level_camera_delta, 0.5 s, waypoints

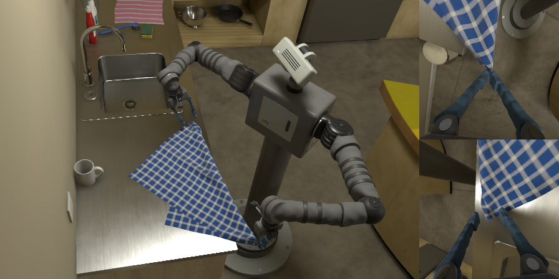R 26 1500 1457, 41 91 -6, -83 35 -43, 50. L 334 1516 811, 0 100 0, 91 0 41, 2. Camera 1567, 6 75 66, 100 -8 0

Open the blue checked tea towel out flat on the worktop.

R444442433508528508500 L500500500500500500502
